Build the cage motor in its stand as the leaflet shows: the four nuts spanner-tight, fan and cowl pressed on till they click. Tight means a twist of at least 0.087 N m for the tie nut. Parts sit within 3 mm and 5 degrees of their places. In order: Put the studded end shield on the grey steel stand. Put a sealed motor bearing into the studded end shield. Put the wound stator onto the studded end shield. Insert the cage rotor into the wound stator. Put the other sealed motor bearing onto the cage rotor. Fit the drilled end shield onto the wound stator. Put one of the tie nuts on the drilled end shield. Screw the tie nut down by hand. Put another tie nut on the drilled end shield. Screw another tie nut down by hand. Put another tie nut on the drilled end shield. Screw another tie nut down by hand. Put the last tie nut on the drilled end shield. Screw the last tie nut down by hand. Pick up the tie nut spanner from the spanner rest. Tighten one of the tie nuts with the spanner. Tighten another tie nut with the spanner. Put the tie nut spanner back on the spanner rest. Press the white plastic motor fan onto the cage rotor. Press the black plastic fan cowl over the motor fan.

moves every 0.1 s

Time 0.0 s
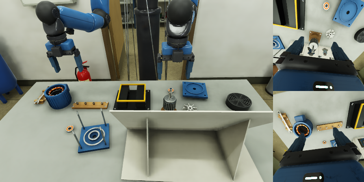C539 R423589402501600500600499496094e451555472 L532589380500600499600500495094e556550453

hold
L500499499499500500500
L501499498498500500500
L503499495497500500500
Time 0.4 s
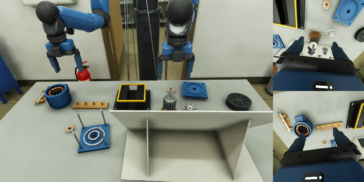C539 R423589402501600500600499496094e451555472 L532589379500600497600500495094e556550454

L505498492494500500500
L506497488491500501500
L508496485490500501500
L509495482488500500500
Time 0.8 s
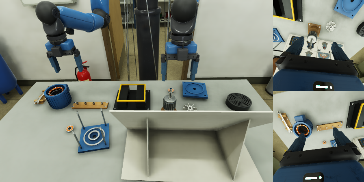C539 R423589402501600500600499496094e451555472 L535588374499599486600500495094e557551456

L509495481487500500500
L509494480486500501500
L509493481486500501500
L510493482486500500500
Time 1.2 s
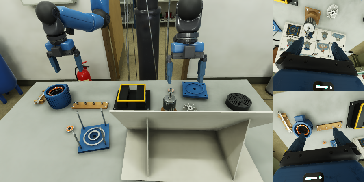C539 R423589402501600500600499496094e451555472 L539585364498593464600500495094e559552459

L510494482487500500500
L510494481487500501500
L510494482486500501500
L509493482487500501500
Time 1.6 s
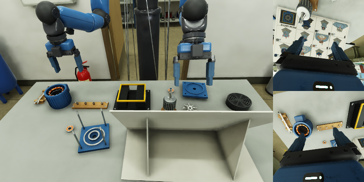C539 R423589402501600500600499496094e451555472 L544582356497584446600500495094e561554463

L509493482487500501500
L508494484489500500500
L506496488491500500500
L504497491493500500500
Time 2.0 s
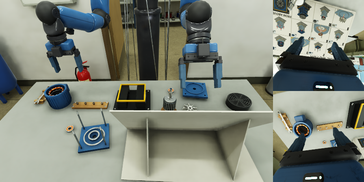C539 R423589402501600500600499496094e451555472 L547580349497575433600500495094e563554464

L503498495496500500500
L502498497498500500500
hold
hold
hold
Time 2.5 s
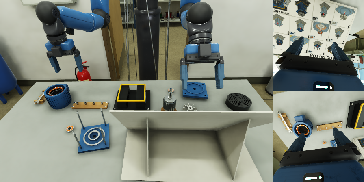C539 R423589402501600500600499496094e451555472 L547580348497573431600499495094e563555465

R501499498 L500500502
R503500495500499500497 L500501505502500500500
R505500490 L498502508504500500500
R507501485500499500494 L497504511506500500500
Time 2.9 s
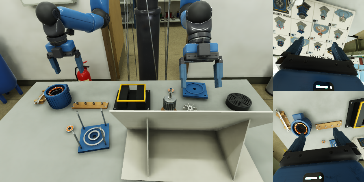C539 R425589398501600500600499497094e451555470 L547580351497575434600500495094e563555465

R510501478500498500500 L497505517508500500500
R513501474500498500494 L496506522509500500500
R514500472499497500500 L495507525511500499500
R515500472499497500496 L495507526512500499500
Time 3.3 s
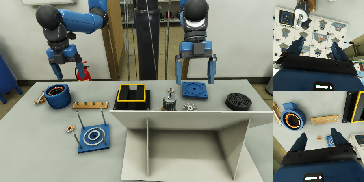C539 R430590387501600500600499501080e451552462 L545583361498584446600500495094e562555467

R516501472500497500500 L497506527512500500500
R517501472500497500496 L497506528513500500500
R517501472 L497505528513500499500
R516500471499498500497 L497505528512500499500
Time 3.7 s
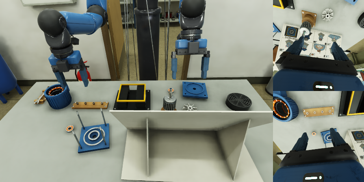C539 R438590374500600500600500504073e452548453 L544586373498593463600500495094e562555468

R515500471499497500500 L496506528512500499500
R515500471500497500496 L496507527513500499500
R515500470500497499500 L497507527513500500500
R517501470499497499496 L498506527512500500500
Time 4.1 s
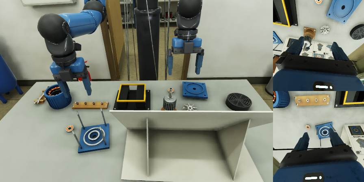C539 R445591361501600501600499509065e453541441 L542589385499598481600500495094e562556469

R516501471499498500500 L498506526511500499500
R515500473500498500500 L498505525511500499500
R513499477500498500500 L498504521509500500500
R511499482499498500500 L497503515507500500500
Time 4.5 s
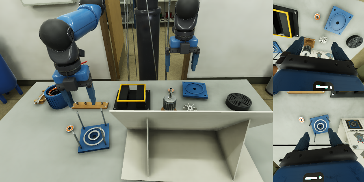C539 R451591350501600501599499512065e455532430 L541591395500600495600500495094e562556471

R507499488 L498502510505500500500
R504499493500499500497 L499501506503500500500
hold
R501500500 L500500501
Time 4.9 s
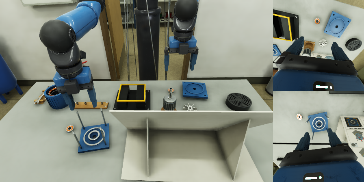C539 R453591347501600501599499513062e456528426 L541591397500600499600500495094e562556471

L500500501
hold
hold
hold
R500501500 L500502500
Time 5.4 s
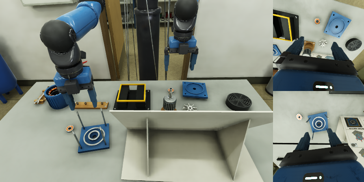C539 R453591347501600500599499513062e456528427 L541592397500600499600500495094e562556471

R500507500e500508501 L500507500e500507500
R500515500e500517501 L500515500e500516499
R500522500e500522501 L500521500e500521500
R500526500e500522500 L500525500e500521501
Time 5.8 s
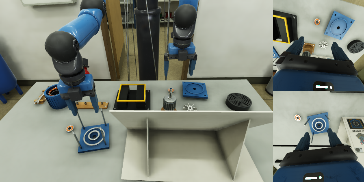C539 R453599347501600500599499513062e456534427 L541599397500600499600500495094e562562471

R500525500e500521500 L500525500e500521501
R500521500e500521501 L500522500e500521500
R500519500e500521501 L500520501e500521500
R500520500e500522501 L500520501e500521500
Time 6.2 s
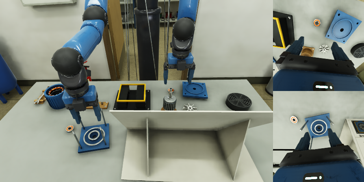C539 R453608347501600500599499513062e456544426 L541609397500600499600500495094e562571471

R500521500e500522501 L500521500e500521500
R500519500e500522501 L500519500e500521499
R500512500e500520501 L500512500e499519498
hold
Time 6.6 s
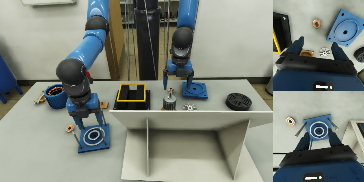C539 R453616347501600500599499513062e456553427 L541616397500600499600500495094e562581471

hold
hold
R500501501
hold
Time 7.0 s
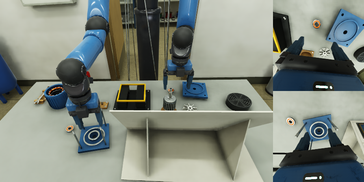C539 R453616347501600500599499513062e456553426 L541616398500600499600500495094e562581471

hold
hold
R500501500500500500506
R500503500
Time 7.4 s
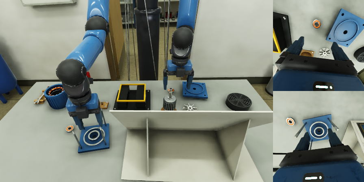C539 R453616347501600501599499513062e456553426 L541616397500600499600500495094e562581471

R500505500499500500513
R501506499
R501507499500500500519
R501507498
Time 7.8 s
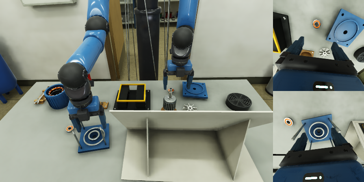C539 R453619347501600500599499513082e457553426 L541616397500600499600500495094e562581471

R500508498500499500506
R499507498
R499507498500500500505
R500508498
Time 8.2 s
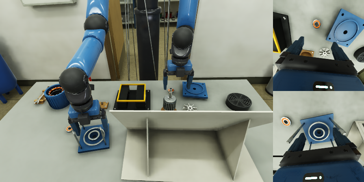C539 R453623345501600500599499514093e456551424 L541616397500600499600500495094e562581471

R500508499
R500508500
R500508501
R500508500
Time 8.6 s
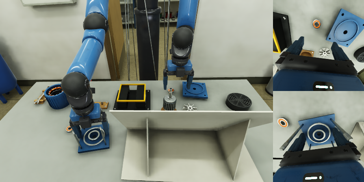C539 R453627345501600500599499514093e456550423 L541616397500600499600500495094e562581471

R501507500
R501505500
R500503499
R500502500
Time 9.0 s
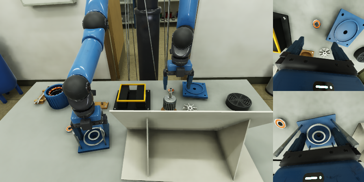C539 R453629345501600500599499514093e456548422 L541616397500600499600500495094e562581471

R499502501
hold
hold
R500502501500500500494
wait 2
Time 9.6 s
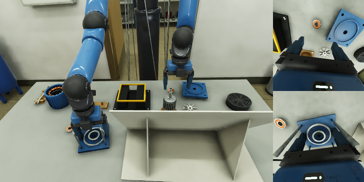C539 R453629345501600500599499514087e456548422 L541616398500600499600500495094e562581471

R500502501500500500494
hold
R500502501501500500494
hold
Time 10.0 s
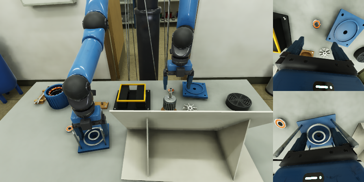C539 R453629345501600500599499514083e456548422 L541616398500600499600500495094e562581471

hold
hold
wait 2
R500498501e500496501 L500495500e500495500
R500490501e500488501 L500488500e500487500
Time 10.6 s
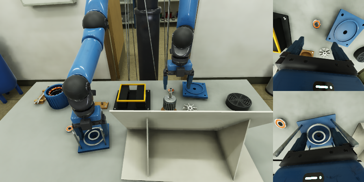C539 R453629345501600500599499514083e456547422 L541616398500600499600500495094e562580471

R500479500e500482501 L500480500e500481500
R500471500e500482503 L500475501e500479499
R500471501e500483503 L500475502e500479499
R500474500e500482502 L500477501e500480499
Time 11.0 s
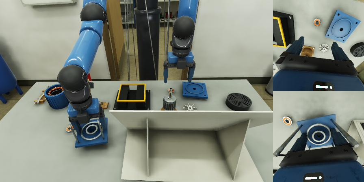C539 R453620345501600501599499514083e456539422 L540607397500600499600500495094e562572471

R500478500e500481501 L500480500e500480500
R500480500e500481500 L500481500e500480500
R500480499e500480500 L500481500e500480501
R500478500e500481500 L500481501e500481500
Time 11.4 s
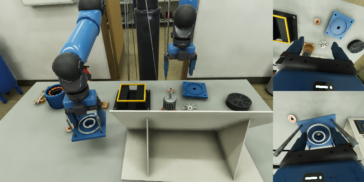C539 R453610345501600501599499514083e456531422 L540597397500600499600500495094e562563471

R500479500e500481500 L501482501e500481501
R501486501e500478498 L501487501e501481502
R501493500e500485498
Re500496500
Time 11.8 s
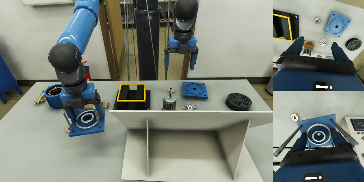C539 R453604345501600500599499514083e456522421 L541591397500600499600500495094e562556471

R500499500
hold
hold
R502498503
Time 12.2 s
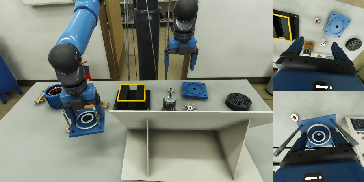C539 R453605345501600501599499514083e456523421 L541592397500600499600500495094e562556471

R504498506
R508497511500501500500 L500499501
R512496515499502500500
R515497522500503500500
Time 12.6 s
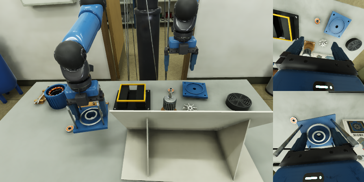C539 R456604349501600500599499512083e458530428 L540592397500600499600500495094e562556471

R518498527500504500500
R520498529500504500500
R520498529500504500500
R521497527500504500500
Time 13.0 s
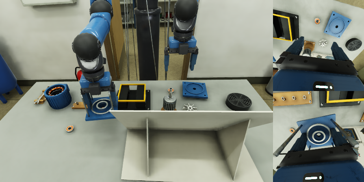C539 R465604362501600500600499506083e462542442 L541592397500600499600500495094e562556471

R521497527501504500500
R520498528501503500500
R520499529500503500500
R520499530500504499500
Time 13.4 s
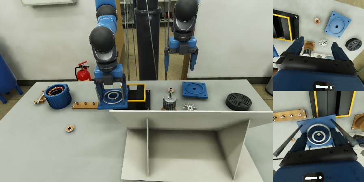C539 R474604374500600500600500501083e464549454 L541592397500600499600500495094e562556471

R520499530500504499500
R520500529500504500500
R519502527500503500500
R518507525501502500500
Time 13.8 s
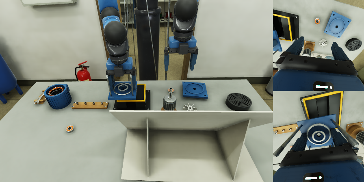C539 R481604386501600500600499495083e466553465 L540592397500600499600500495094e562556471

R517512523
R513512519500501500500
R509510514
R506507509
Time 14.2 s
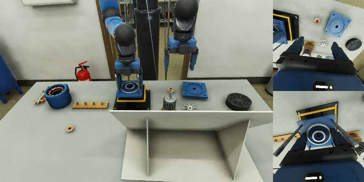C539 R488610395501600500600499493083e466555472 L541592397500600499600500495094e562556471

R503504506
R502501503
hold
hold
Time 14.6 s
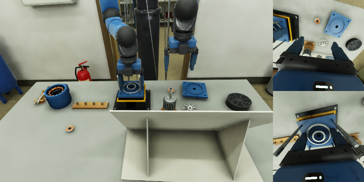C539 R489612397501600501600499493083e466556473 L541592397500600499600500495094e562556471

hold
R500498500
R500499500
R500500500
R501500500
R501501501
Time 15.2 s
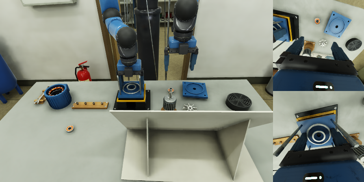C539 R489612397501600501600499493083e466556473 L541592397500600499600500495094e562556471

R500501501
R500502501500499499500
R500502500
R500502500
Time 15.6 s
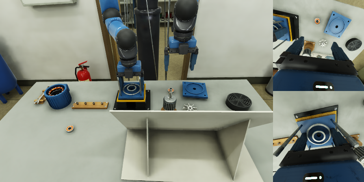C539 R489614397502600501600498494083e466556473 L541592397500600499600500495094e562556471

R500502499
R500502500
R500501501
R500502501
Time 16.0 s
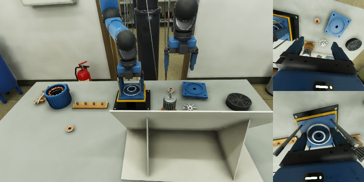C539 R489615397502600500600498494083e466556473 L540591397500600499600500495094e562556471

R500504501500500501500
hold
R500505501
hold
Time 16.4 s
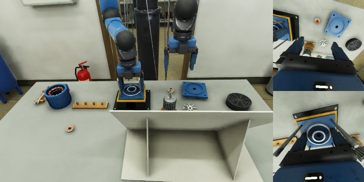C539 R489615397504600500600496494083e465556473 L540591398500600499600500495094e562556471

R500505501
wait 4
R501505500
R501504500
R501504501
hold
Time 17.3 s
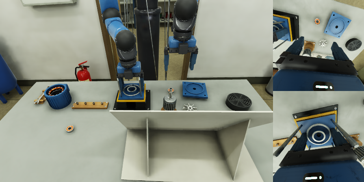C539 R490615397503600500600497494083e465556473 L540591398500600499600500495094e562556471

R500503501
R500502501
hold
R499502502
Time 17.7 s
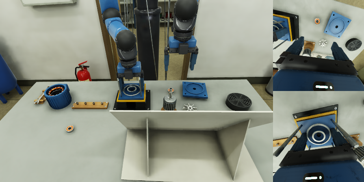C539 R490615397503600500600497494083e465556473 L541591397500600499600500495094e562556471

hold
hold
R499503502
R499504502
hold
hold
R499504502
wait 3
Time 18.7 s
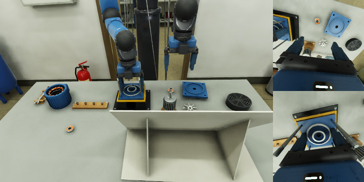C539 R490615397504600500600496494083e465556473 L541591398500600499600500495094e562556471

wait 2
R498503502
hold
R499502502500500502500
R499501502
R500500501500500501500
R500499501
R499499501500500500500
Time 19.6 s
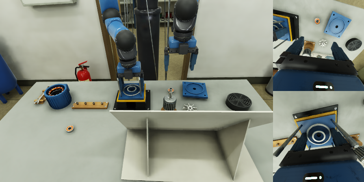C539 R490615397503600500600497493083e465556474 L540592397500600499600500495094e562556471

R499498500
R499498500
R499498500
R499498500500500500500
R498499500
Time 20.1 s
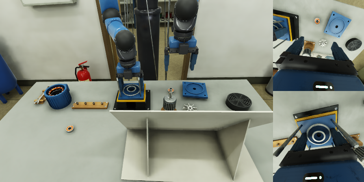C539 R489615397504600500600496493083e465556474 L541591397500600499600500495094e562556471

R498499500500500501500
R498500500500500502500
R498500499500500502500
R499501499
